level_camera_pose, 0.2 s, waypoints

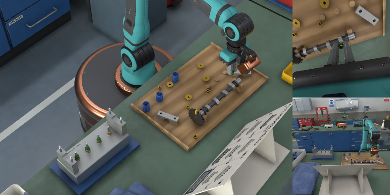R 302 1397 1306, 1 100 0, 80 -1 60, 14. Camera 1533, -2 77 64, 100 2 0
R576849577501600500580499560014

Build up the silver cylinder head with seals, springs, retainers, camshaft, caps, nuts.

R558847568500600500590500544000
